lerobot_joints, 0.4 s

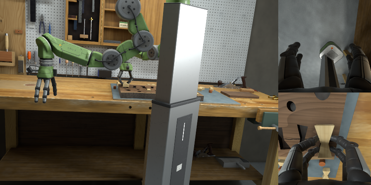R joints 8 -11 69 39 40 -119 -23, 515 -261 949, 0 0 -100, 57 82 0, 24, tips 18 -19 147, 18 20 146, -18 21 146, -18 -21 147. L joints 51 -29 72 64 51 -137 131, 310 479 982, 0 0 -100, 65 -76 0, 126, tips 18 74 147, 18 -74 147, -18 -74 147, -18 74 147. Torso joints 839. Base. Camera -846 1131 1315, 64 -74 -22, -74 -67 8
{"right_j1.pos": 8.3, "right_j2.pos": -10.6, "right_j3.pos": 68.5, "right_j4.pos": 38.8, "right_j5.pos": 40.5, "right_j6.pos": -119.4, "right_j7.pos": -22.7, "right_grip.pos": 19, "right_thumb_x.pos": 18.1, "right_thumb_y.pos": -19.1, "right_thumb_z.pos": 146.7, "right_index_x.pos": 18.4, "right_index_y.pos": 20.4, "right_index_z.pos": 146.3, "right_middle_x.pos": -18.4, "right_middle_y.pos": 20.6, "right_middle_z.pos": 146.3, "right_ring_x.pos": -18.4, "right_ring_y.pos": -20.8, "right_ring_z.pos": 146.7, "left_j1.pos": 50.9, "left_j2.pos": -28.7, "left_j3.pos": 71.9, "left_j4.pos": 63.8, "left_j5.pos": 51.3, "left_j6.pos": -136.5, "left_j7.pos": 131.4, "left_grip.pos": 100, "left_thumb_x.pos": 18.4, "left_thumb_y.pos": 74.0, "left_thumb_z.pos": 146.6, "left_index_x.pos": 18.4, "left_index_y.pos": -74.1, "left_index_z.pos": 146.5, "left_middle_x.pos": -18.4, "left_middle_y.pos": -74.1, "left_middle_z.pos": 146.5, "left_ring_x.pos": -18.4, "left_ring_y.pos": 74.1, "left_ring_z.pos": 146.5, "t1.pos": 839.4, "forward.pos": 0.0, "left.pos": 0.0, "turn_left.pos": 0.0}

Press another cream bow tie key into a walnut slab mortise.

{"right_j1.pos": 8.5, "right_j2.pos": -10.2, "right_j3.pos": 67.5, "right_j4.pos": 38.8, "right_j5.pos": 39.9, "right_j6.pos": -118.3, "right_j7.pos": -23.5, "right_grip.pos": 7, "right_thumb_x.pos": 18.2, "right_thumb_y.pos": -9.7, "right_thumb_z.pos": 143.3, "right_index_x.pos": 18.4, "right_index_y.pos": 7.5, "right_index_z.pos": 141.6, "right_middle_x.pos": -18.4, "right_middle_y.pos": 6.5, "right_middle_z.pos": 142.0, "right_ring_x.pos": -18.4, "right_ring_y.pos": -7.1, "right_ring_z.pos": 142.3, "left_j1.pos": 50.9, "left_j2.pos": -28.6, "left_j3.pos": 71.9, "left_j4.pos": 63.7, "left_j5.pos": 51.3, "left_j6.pos": -136.5, "left_j7.pos": 131.4, "left_grip.pos": 100, "left_thumb_x.pos": 18.4, "left_thumb_y.pos": 74.0, "left_thumb_z.pos": 146.6, "left_index_x.pos": 18.4, "left_index_y.pos": -74.1, "left_index_z.pos": 146.5, "left_middle_x.pos": -18.4, "left_middle_y.pos": -74.1, "left_middle_z.pos": 146.5, "left_ring_x.pos": -18.4, "left_ring_y.pos": 74.1, "left_ring_z.pos": 146.5, "t1.pos": 839.4, "forward.pos": -0.1, "left.pos": 0.0, "turn_left.pos": 0.0}
